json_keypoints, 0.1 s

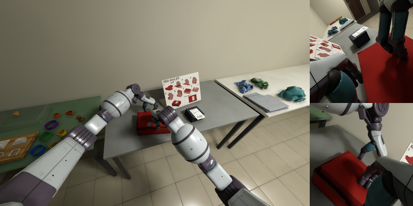R 615 -10 899, 4 1 -100, 96 27 4, 55, tips 21 20 153, 30 95 155, 6 95 155. L 784 40 856, -4 -1 -100, -19 98 0, 47, tips 22 -24 153, 29 -92 155, 6 -92 155. Base. Head 0 42. Camera 155 0 1518, 74 0 -67, 0 -100 0
{"right": {"points": [610.1, -11.2, 1018.6, 578.8, -20.3, 897.3, 650.5, 0.0, 900.2], "thumb": [21.0, 20.2, 153.0], "index": [29.8, 95.5, 154.6], "middle": [5.7, 95.0, 154.5]}, "left": {"points": [788.7, 41.0, 976.2, 777.7, 72.8, 856.2, 790.4, 7.0, 856.3], "thumb": [21.6, -24.3, 153.4], "index": [29.3, -91.6, 154.6], "middle": [5.8, -91.7, 154.7]}, "base": [0.0, 0.0, 0.000], "head": [-0.002, 0.735]}

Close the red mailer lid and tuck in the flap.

{"right": {"points": [607.4, -13.1, 1011.5, 578.4, -21.1, 889.6, 649.6, -0.9, 893.9], "thumb": [21.3, 20.8, 152.9], "index": [30.3, 94.6, 154.6], "middle": [5.7, 94.4, 154.5]}, "left": {"points": [788.9, 40.9, 976.0, 777.8, 72.8, 856.1, 790.6, 6.9, 856.2], "thumb": [21.4, -24.2, 153.3], "index": [30.0, -91.0, 154.4], "middle": [5.8, -92.3, 154.7]}, "base": [0.0, 0.1, 0.000]}
